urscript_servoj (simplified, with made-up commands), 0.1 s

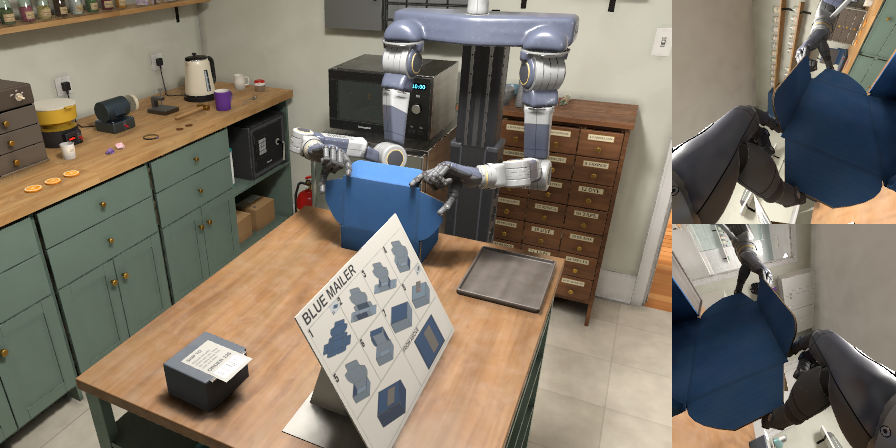R joints 7 20 34 87 79 -98 -112, 515 -219 1086, 73 45 -52, -3 78 63, 59, tips 12 -4 124, 15 96 125, 6 43 74, -10 40 66, -21 39 59. L joints 34 6 -34 101 80 -57 -104, 512 40 1087, 74 -44 -52, 1 78 -63, 58, tips 12 4 124, 15 -96 125, 7 -43 74, -10 -40 66, -22 -39 60. Torso joints 708. Base. Camera 1801 470 1685, -79 -42 -45, -47 88 -2
right: servoj([0.1246, 0.3467, 0.5969, 1.5258, 1.3729, -1.7142, -1.9492])
right: rq_move(99)
right: set_thumb([0.012, -0.004, 0.124])
right: set_index([0.015, 0.096, 0.125])
right: set_middle([0.006, 0.043, 0.074])
right: set_ring([-0.010, 0.040, 0.066])
right: set_little([-0.021, 0.039, 0.059])
left: servoj([0.5997, 0.1128, -0.5925, 1.7643, 1.3965, -0.9863, -1.8180])
left: rq_move(100)
left: set_thumb([0.012, 0.004, 0.124])
left: set_index([0.015, -0.096, 0.125])
left: set_middle([0.007, -0.043, 0.074])
left: set_ring([-0.010, -0.040, 0.066])
left: set_little([-0.022, -0.039, 0.060])
set_torso([0.708])
set_base([0.000, 0.000, 0.0000])

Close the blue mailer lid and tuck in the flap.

right: servoj([0.0569, 0.2382, 0.6221, 1.6153, 1.4134, -1.5602, -1.8539])
right: rq_move(105)
right: set_thumb([0.015, -0.002, 0.124])
right: set_middle([0.006, 0.044, 0.074])
left: servoj([0.5838, 0.0001, -0.5974, 1.8283, 1.3266, -0.8532, -1.7322])
left: rq_move(105)
left: set_thumb([0.015, 0.002, 0.125])
left: set_little([-0.021, -0.039, 0.060])
set_base([0.000, 0.000, 0.0003])
